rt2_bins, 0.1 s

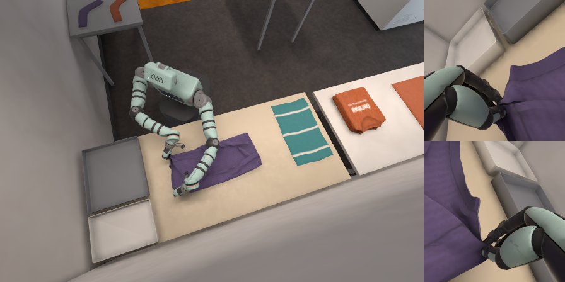R 537 172 83, 0 0 -100, 96 -27 0, 0, tips 15 36 103, 18 48 106, 3 44 103. L 718 350 84, 0 -1 -100, -81 59 -1, 0, tips 13 -36 103, 17 -49 105, 3 -48 105. Base. Camera 766 565 1430, -32 -12 -94, -42 91 3

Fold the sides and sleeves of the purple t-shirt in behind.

0 128 128 128 128 128 128 255 128 128 128 128 127 127 128 127 128 128 128 128 128 128 128 255 128 128 128 128 128 128 128 128 128 128 128 128
